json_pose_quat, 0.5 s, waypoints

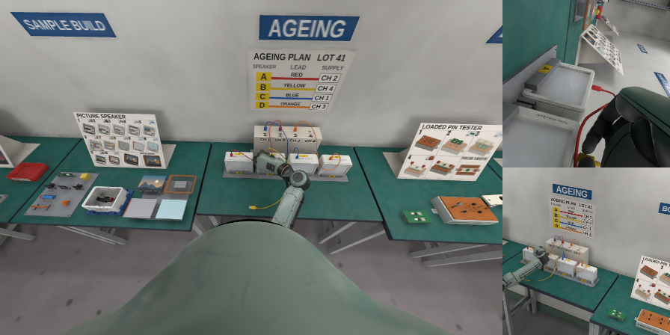R 651 -75 909, 92 1 -39, 4 99 13, 0, tips 20 41 129, 24 66 132, 9 54 75, -14 52 67. Base. Camera 101 -1 1575, 58 -1 -81, -2 -100 0
{"arm": {"position": [0.651, -0.075, 0.909], "rotation": [0.551, 0.053, 0.832, 0.042], "gripper": 0.000, "thumb": [0.020, 0.041, 0.129], "index": [0.024, 0.066, 0.132], "middle": [0.009, 0.054, 0.075], "ring": [-0.014, 0.052, 0.067]}, "base": [0.000, 0.000, 0.000]}

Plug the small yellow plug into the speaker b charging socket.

{"arm": {"position": [0.651, -0.075, 0.907], "rotation": [0.548, 0.021, 0.834, 0.052], "thumb": [0.024, 0.054, 0.124], "index": [0.027, 0.054, 0.125], "middle": [0.008, 0.054, 0.075], "ring": [-0.014, 0.051, 0.068]}}
